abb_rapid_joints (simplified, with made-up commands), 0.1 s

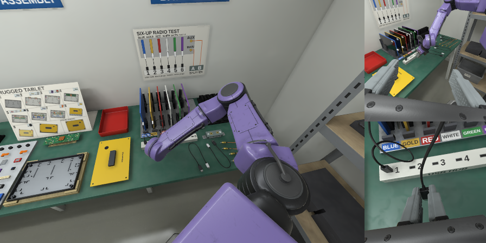R joints 92 48 54 114 -115 -84 -40, 504 -255 871, 47 -31 -83, -51 -86 3, 16. L joints 149 108 41 127 -14 -76 128, 383 217 1187, 13 -95 -29, -98 -8 -18, 94. Torso joints 818. Base. Head -42 47. Camera 109 -53 1534, 51 -46 -73, -67 -74 0
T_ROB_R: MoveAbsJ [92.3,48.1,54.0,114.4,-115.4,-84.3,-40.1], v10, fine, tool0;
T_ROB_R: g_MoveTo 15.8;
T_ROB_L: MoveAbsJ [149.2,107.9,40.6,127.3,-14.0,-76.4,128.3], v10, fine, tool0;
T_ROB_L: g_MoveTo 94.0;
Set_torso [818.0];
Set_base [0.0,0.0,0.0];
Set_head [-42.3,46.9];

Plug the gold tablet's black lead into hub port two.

T_ROB_R: MoveAbsJ [87.7,41.2,52.1,110.2,-129.6,-98.7,-21.9], v300, fine, tool0;
T_ROB_R: g_MoveTo 0.0;
T_ROB_L: MoveAbsJ [149.2,107.9,40.5,127.3,-14.1,-76.4,128.2], v10, fine, tool0;
Set_base [0.2,0.0,0.0];
